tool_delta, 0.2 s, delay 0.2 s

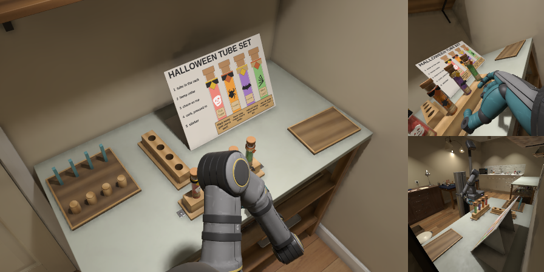R 119 861 559, -80 24 55, 58 7 81, 35, tips 13 7 93, 13 72 94, 5 36 63. Base. Camera 960, 0 74 67, 100 0 0

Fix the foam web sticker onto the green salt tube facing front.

R500500500t500500500i500500499m500500500 B500431500
